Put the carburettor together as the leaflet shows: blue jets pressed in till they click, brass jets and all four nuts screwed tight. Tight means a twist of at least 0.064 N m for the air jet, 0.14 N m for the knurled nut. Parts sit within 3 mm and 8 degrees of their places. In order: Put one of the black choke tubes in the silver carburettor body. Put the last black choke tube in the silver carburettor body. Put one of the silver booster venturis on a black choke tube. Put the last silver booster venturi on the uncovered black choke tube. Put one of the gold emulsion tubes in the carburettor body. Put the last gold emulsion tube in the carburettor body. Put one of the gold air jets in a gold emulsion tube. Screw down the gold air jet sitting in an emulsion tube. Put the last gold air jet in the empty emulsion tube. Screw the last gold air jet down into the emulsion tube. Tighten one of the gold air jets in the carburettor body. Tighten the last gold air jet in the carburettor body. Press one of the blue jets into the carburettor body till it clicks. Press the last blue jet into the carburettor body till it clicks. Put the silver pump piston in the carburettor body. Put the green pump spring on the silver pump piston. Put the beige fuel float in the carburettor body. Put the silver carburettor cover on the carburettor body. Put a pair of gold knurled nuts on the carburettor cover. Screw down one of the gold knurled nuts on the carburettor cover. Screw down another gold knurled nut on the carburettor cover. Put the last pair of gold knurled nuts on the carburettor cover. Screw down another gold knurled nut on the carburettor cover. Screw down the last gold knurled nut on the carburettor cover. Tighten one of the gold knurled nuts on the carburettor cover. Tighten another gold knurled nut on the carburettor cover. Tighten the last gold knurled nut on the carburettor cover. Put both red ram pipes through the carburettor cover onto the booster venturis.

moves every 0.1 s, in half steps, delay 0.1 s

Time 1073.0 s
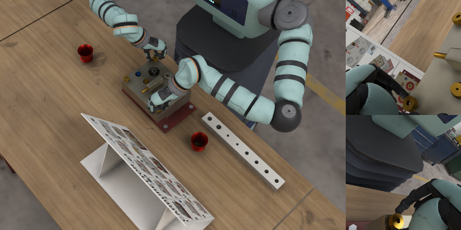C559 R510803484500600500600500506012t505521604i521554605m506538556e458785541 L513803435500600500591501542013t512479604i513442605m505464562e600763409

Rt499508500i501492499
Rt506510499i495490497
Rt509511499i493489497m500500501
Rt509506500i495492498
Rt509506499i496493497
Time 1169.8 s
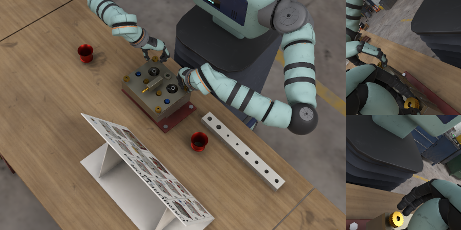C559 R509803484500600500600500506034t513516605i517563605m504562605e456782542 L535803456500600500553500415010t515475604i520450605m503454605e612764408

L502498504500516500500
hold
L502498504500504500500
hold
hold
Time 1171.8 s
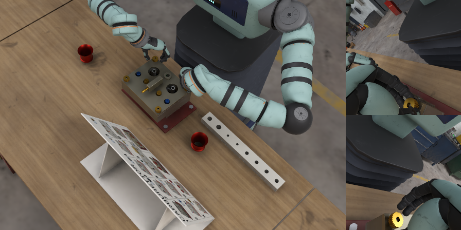C559 R509803484500600500600500506034t513516605i517563605m504562605e456782542 L535803456499600500531500405009t515474604i519451605m504454605e608764409

Lt497472488
hold
hold
L500498502498508500500
L500498502498514500500
L500498502500510500500
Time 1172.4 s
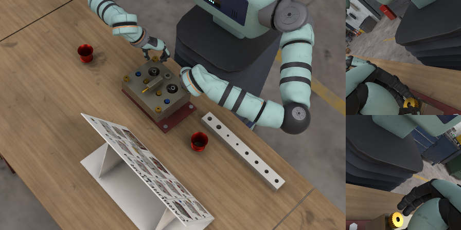C559 R509803484500600500600500506034t513516605i517563605m504562605e456782542 L535803456499600500525500403009t516474604i519451605m504454605e606764409

Lt496473488
hold
hold
L500498504500508500500
L500496504500514500500
Lt495473488
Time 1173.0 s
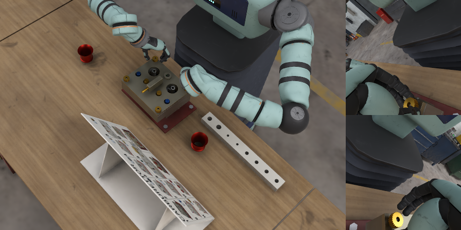C559 R509803484500600500600500506034t513516605i517563605m504562605e456782542 L535803456499600500520500402009t516474604i519451605m504454605e605764409

hold
hold
L502496502500508500500
L502496502500514500500
hold
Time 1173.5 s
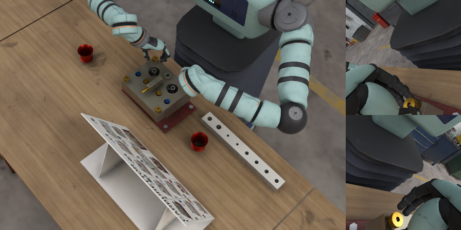C559 R509803484500600500600500506034t513516605i517563605m504562605e456782542 L535803456499600500514500401009t515474604i519451605m504454605e604764409

L502496502500504500500t494473488
hold
hold
L500496504498508500500
L500498504498514500500
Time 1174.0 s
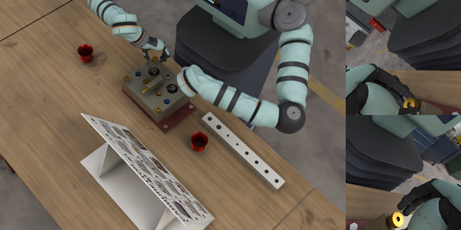C559 R509803484500600500600500506034t513516605i517563605m504562605e456782542 L536803456499600500511500401009t515474604i519451605m504454605e603764409

L500498502500510500500
hold
hold
Lt496486495i498510496m500503499
Lt500499500i500500501m500501500
Lt500501500i500499500m500499500
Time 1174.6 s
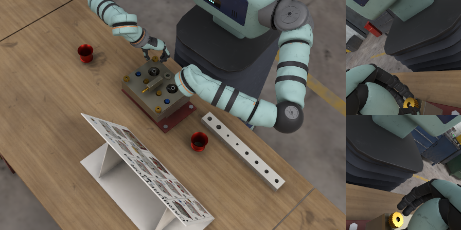C559 R509803484500600500600500506034t513516605i517563605m504562605e456782542 L535803456499600500506500400011t516475604i519449606m504454605e602764409

Lt499502500i501499500m500498500
Lt498502500i500499499m500497500
Lt499502499i500498499m500496500
Lt498507500i500491500m500489500
Lt498510500i499489500m501482500
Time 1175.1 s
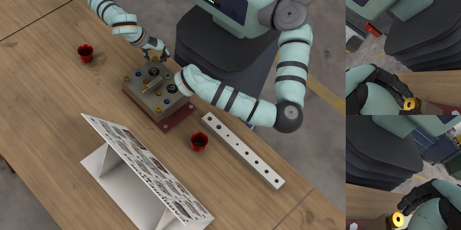C559 R509803484500600500600500506034t513516605i517563605m504562605e456782542 L535803456499600500505500400019t515479604i519446605m503449605e602764409

Lt498507500m500487500
Lt498503500m500494500
Lt499500500
Lt499499500
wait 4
R504498502t500505500i500496500m500495500
hold
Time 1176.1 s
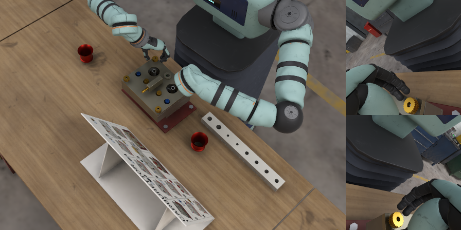C559 R509803484500600500600500505032t513517605i517562605m504562605e456783542 L535803456499600500505500400035t513485604i518437605m504437605e602764409

R504498502t500505500
Rt500504500i500496500m500495500
Rt500504500i500496500m500495500
Rt500504500
Rt500504500i500496500m500495500
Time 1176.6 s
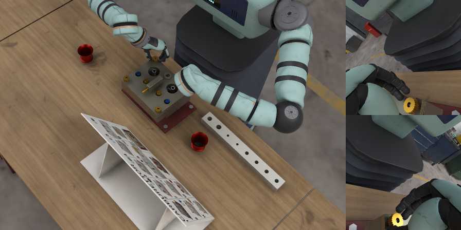C559 R509803484500600500600500506019t513523605i517556605m504554605e456783542 L535803456499600500505500400035t513485604i518437605m504437605e602764409

Rt499499500i500496500m500495500
Rm500495500
Ri500496500m499500500 L502496502
Rt500506498i500498499m500499499
R500498502t501513497i500495498m500497498
Rt501512497
Rt501511497i500495498
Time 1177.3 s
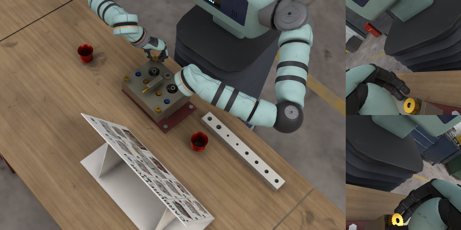C559 R509803484500600500600500506013t513525604i517552605m504550605e456783542 L535803456499600500505500400035t513485604i518437605m504437605e602764409

Rt501512497i500493498m500496499
Rt501514496i500491497m500495498
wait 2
R502498502500508500500
R502496504500514500500
R502496504500510500500
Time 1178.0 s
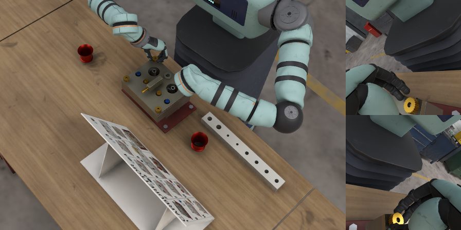C559 R509803484500600500600500500012t513526604i518551604m503549605e456783543 L535803456499600500505500400035t513485604i518437605m504437605e602764409

Rt502516495
Rt502518494i499491497m501494498
Rt502516495i499492497m501495498
R502498502500502500500t502518493i499490496m501494497
R502498502500508500500t503520493i499489496m500493497
R502498504500514500500t503517494i499491497m500494497
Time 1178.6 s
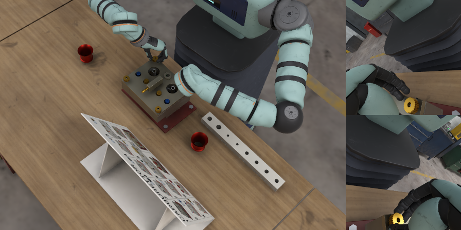C559 R509803484500600500600500496011t512526604i518550604m504549605e456783544 L535803456499600500505500400035t513485604i518437605m504437605e602764409

Rt502514496i499493498m500495498
Rt503516494i499492497
Rt504518493i499490496m501494497
Rt504521493i499489496m501493497
R502498502500502500500
R502496504500508500500
R502496504500514500500t504520492
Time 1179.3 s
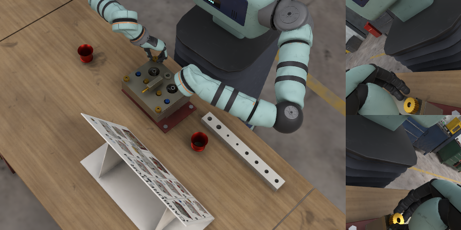C559 R509803484500600500600500490011t512526604i519550604m504550605e456784545 L535803456499600500505500400035t513485604i518437605m504437605e602764409

R502498504500510500500
hold
Rt506520492i498490496m500492496
hold
R502498502498502500500
R502498502498508500500
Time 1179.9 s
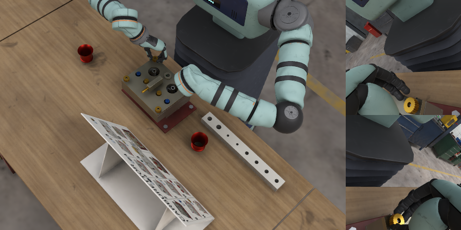C559 R509803484500600500599500485011t511526604i518550604m504550605e456784547 L535803456499600500505500400035t513485604i518437605m504437605e602764409

R502498502500514500500
Rt507521492
R502498502500504500500
hold
hold
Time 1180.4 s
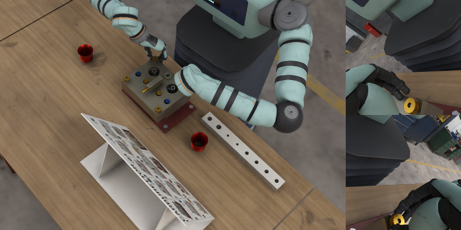C559 R509803485500600500598500478011t511526604i518550604m504550605e456785548 L535803456499600500505500400035t513485604i518437605m504437605e602764409

R500496502500508500500
R500496502500514500500
R500498502500512502500t509521492
hold
hold
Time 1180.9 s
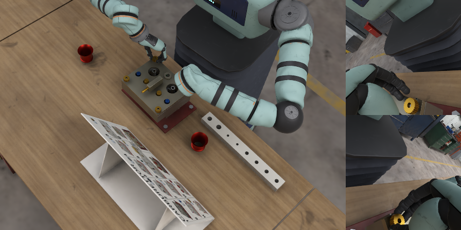C559 R509803485499600500596501471011t511526604i518550604m504550605e456785549 L535803456499600500505500400035t513485604i518437605m504437605e602764409

R500496500500508500500
R500496500500514500500e505510508
R500498502498512500500e505510506
Re502504504
hold
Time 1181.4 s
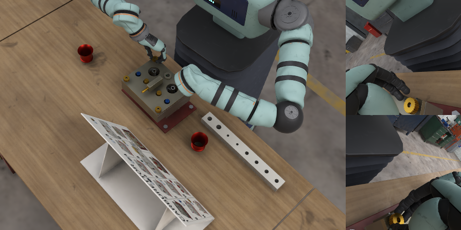C559 R509803484499600499593500464011t512527604i517551605m504550605e456786551 L535803456499600500505500400035t513485604i518437605m504437605e602764409

hold
R502496502500506500500t509523491i499486495m500491496
R500496504500512500500t509526489i499484494m500490496
R500498504500510500500m500490495
Ri500484493
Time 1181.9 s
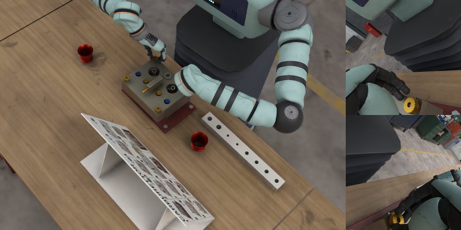C559 R509803484500600499592500460011t511527604i517552605m503550605e456786552 L535803456499600500505500400035t513485604i518437605m504437605e602764409

Rt510526488
hold
R500496502500502500500
R502496502500508500500
R502498502500514500500
hold
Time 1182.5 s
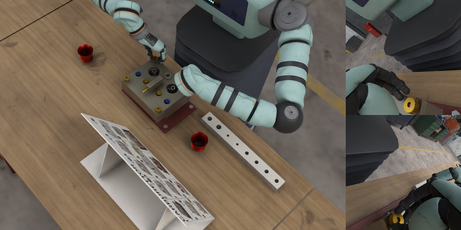C559 R509803484500600500590500456011t511527604i518551605m503549604e456786553 L535803456499600500505500400035t513485604i518437605m504437605e602764409

R502496504
hold
hold
R502496504500508500500
R504496504500514500500
R504496504500510500500
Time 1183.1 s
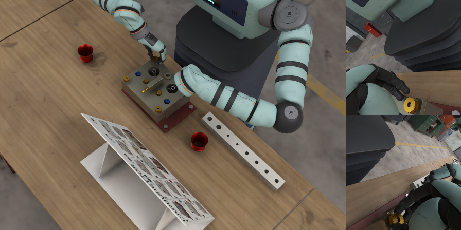C559 R509803484500600500587500451010t511527604i518551605m502549604e456786554 L535803456499600500505500400035t513485604i518437605m504437605e602764409

Rt512526488i499484493
hold
hold
R504498504500508500500
R505498506500514500500
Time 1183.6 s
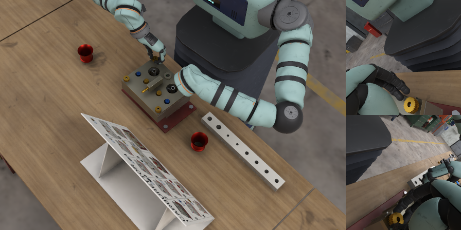C559 R509803484500600500584500446010t511527604i520551604m503548604e456786554 L535803456499600500505500400035t513485604i518437605m504437605e602764409

hold
Rt513526488i497483492m501492496
R505498506500502500500
hold
hold
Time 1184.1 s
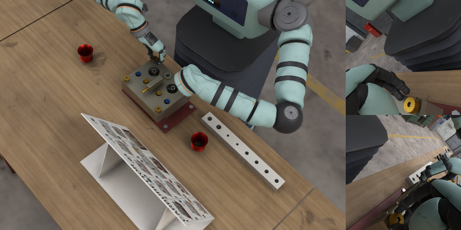C559 R509803484499600500582500443010t511527604i517551605m502548604e456786555 L535803456499600500505500400035t513485604i518437605m504437605e602764409

R502496502500500500500i500483493
hold
hold
Ri497482492m501493497
hold
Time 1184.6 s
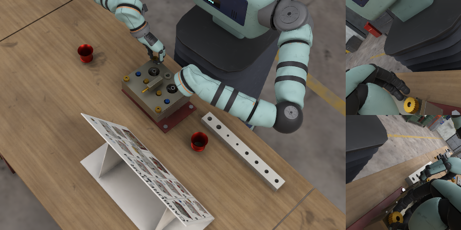C559 R508803484499600500582500443009t512527604i519552605m502547603e456786555 L535803456499600500505500400035t513485604i518437605m504437605e602764409

Rt508518493i498487495m501496498
Rt502504499i504495499m500499500
Rt499500500i505499500m500501500
Rt500499500i502500500m500502500
Rt500498500i501501500m500503500
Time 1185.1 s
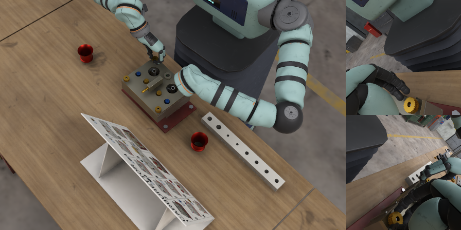C559 R508803484499600500582500443012t511525604i519553605m502548604e456786555 L535803456499600500505500400035t513485604i518437605m504437605e602764409

Rt501498500i501502500m500503500
R502498504t501493500i501507500m500510500
Rt501490500i500511500m500514501
Rt501492500i499508500m500516500
Ri498504500m501508501
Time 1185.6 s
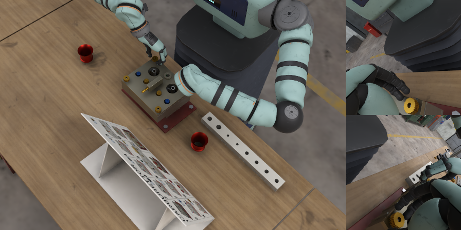C559 R509803485499600500582500443033t512517604i520563605m502562604e456786555 L535803456499600500505500400035t513485604i518437605m504437605e602764409

Rm501502501
Rm501498501
hold
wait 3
R504488504t500496500i500504500m500504500 L500492502t500504500i499496500m500496500
R504480504t500490500i500510500m500510500 L500484502t500510500i499490500m500490500
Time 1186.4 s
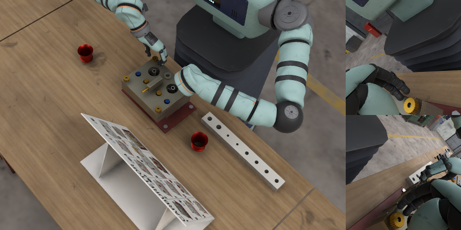C559 R509803485500600500582500443036t513515604i518563605m503563605e456786555 L535803456499600500505500400035t513485604i518437605m504437605e602764409

R500472504t500485500i500515500m500515500 L502478502t500515500i500485500m500485500
R495468507t500483500i500516500m500517500 L504474500t500517500i500484500m500483500
R481474508500496500500 L505476491
R465484512500492500500 L508480481500498500500m500494500
R446492518500488500500 L511486469500496498500
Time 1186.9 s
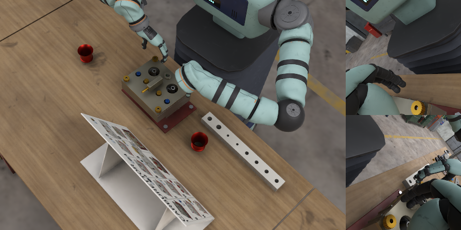C559 R506797486499600500583500445074t513496604i518582605m503583606e453780557 L536797455499600500506500400074t513504605i518418606m504417605e603760408

R430498521500484500500e496492541 L516494460500496498500
R420500526500480500500e498492542 L517496448500494500500
R413500531502480500500e496482541 L518498440500494500500
R409498532502480502500e494476535 L521500435500494500500
R405498530500478502500 L523502433500492500500
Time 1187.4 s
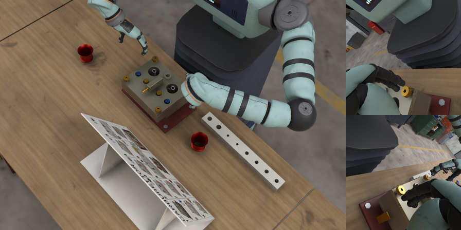C559 R485797493501600500591499459076t513495604i518583605m503584605e452776569 L540796441500600500510500401076t513505604i518417605m504417605e612757407

R406498528500478502500 L524500437498492498500
R412498527502482502500 L522502443498494498500
R424506526502484502500 L517514454500496500500
R440514522500488502500 L512526463500496500500
R453526517500494502500 L509534471
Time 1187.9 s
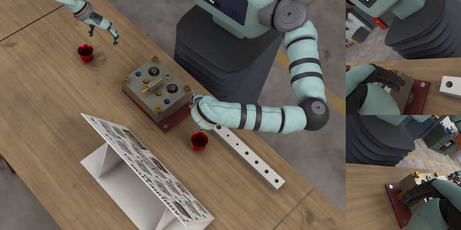C559 R461798500501600499597499476076t513495604i518583605m503584605e451770573 L545799425500600501516501401076t513505604i518417605m504417605e618758408

R461536512 L508536479
R469542511 L506534483
R475542511e508528495 L507532485
R475538511e507526493 L509528489
R477530508e505518493 L509524493
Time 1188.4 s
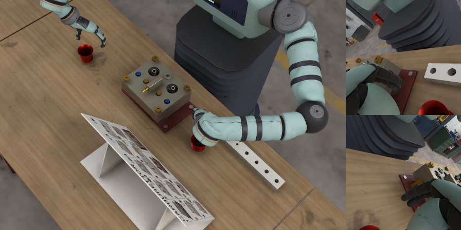C559 R451809503501600500597499477076t513495604i518583605m503584605e452776574 L547810420500600501517501401076t513505604i518417605m504417605e619763408

R483522508 L506516495
R488516505 L504512496
R494510503 L502508498
R496506502 L502504500
hold
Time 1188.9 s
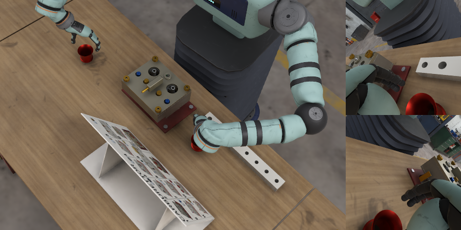C559 R447814504500600500597500477076t513495604i518583605m503584605e453778573 L547814418500600500517500401076t513505604i518417605m504417605e619765409

hold
hold
R502500498500498500500 L502504500
R502506496 L502510498
R502510498 L502512500
R500512500 L504512502
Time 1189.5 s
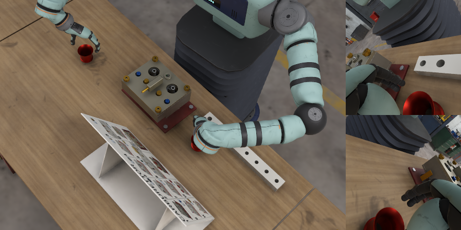C559 R447816504500600500598500478076t513495604i518583605m503584605e453779572 L547816418500600500517500401076t513505604i518417605m504417605e619766409

R502512500 L504512502
R502514502 L502512502
R500514502 L500514502
R500512502 L500514502
R502508500 L502510502
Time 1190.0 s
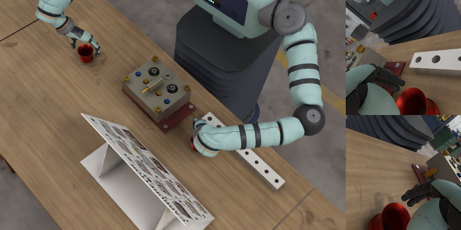C559 R447821504500600500598500478076t513495604i518583605m503584605e454781572 L547820418500600500517500401076t513505604i518417605m504417605e619769410

R502506500 L502506502
L502502502
L502500502
hold
hold
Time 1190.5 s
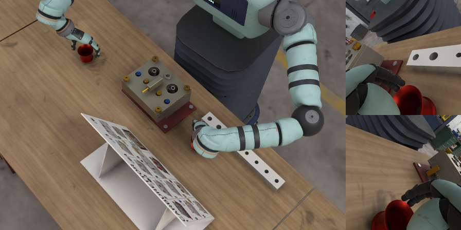C559 R447822504500600500598500478076t513495604i518583605m503584605e455782571 L548822418500600500517500401076t513505604i518417605m504417605e619769410

Rt500504500i500497500m500498500 L502496500t500497500i500502500m500503500
R502498500t500506500i500495500m500495500 L502494498t500495500i500504500m500505500
Rt500506500 Lt500495500i500504500m500505500
Rt500506500i500495500m500495500 Lt500495500i500504500m500505500
Rt500506500i500495500m500495500 Lt500495500i500504500m500505500
Rt500506500i500495500m500495500 Lt500495500i500504500m500505500
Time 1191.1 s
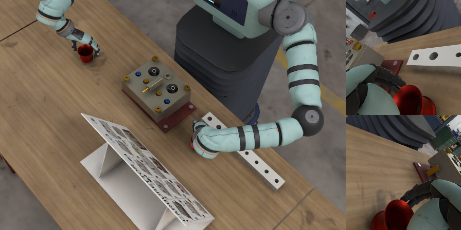C559 R447822503500600500598500478063t513502604i518577605m503578605e455782571 L547822417500600500517500401064t513499604i518422606m504423605e619769410

Rt500506500i500495500m500495500 Lt500495500i500504500m500505500
Rt500505500i500495500m500495500 Lt500495500i500504500m500505500
Rt500505500i500495500m500495500 Lt500495500i500504500m500505500
Rt500505500i500495500m500495500 Lt500496500i500504500m500505500
Rt500499500i499500500m500495500 Lt500496500i500504500m500505500
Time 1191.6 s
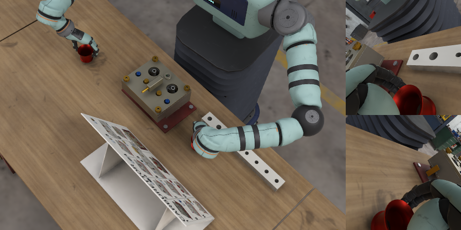C559 R447822503500600500598500478049t513509604i518570605m503571605e455782571 L547822417500600500517500401051t513492604i517428606m504430605e619769410

Rt500502500i500499500m500499500 Lt500501500i500504500m500499500
Rt500507500i500496500 Li500505500m500499500
Rt501513499i500493499m500499499 Li500501500
Rm500497499 Lt500494500i500501500m500503500
Rt501511499i499492499m500496499 Lt500489499i500503499m500504499
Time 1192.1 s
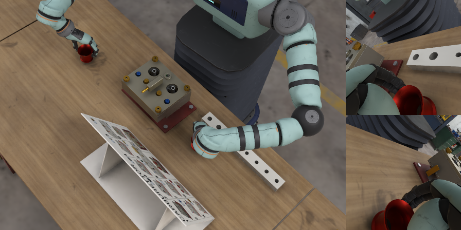C559 R447822503500600500598500478043t513512604i518568605m503569605e455782571 L547822417500600500517500401050t513493604i518432606m504430605e619769410

Rt500510499i499491500m500495500 Lt501486499i500506499m500505499
R502496502 Lt501489499
R502494502 L502494500t501490499i500509499m500505499
R502494502t501511499i500492499
R502494502 Lm500505500
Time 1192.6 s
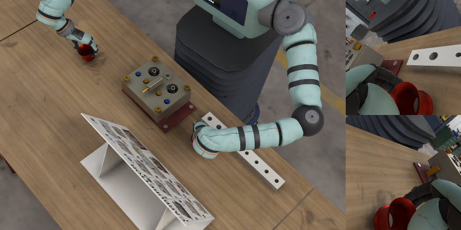C559 R447822504500600500598500478041t512513605i517567606m503566605e455782571 L548821417500600500517500401041t513488604i518434605m504434605e619769410

R504494502 L502494502
R504492500 L502490502
R502490500 L500488502
R500488502 L500488502
R500488502 L502488500
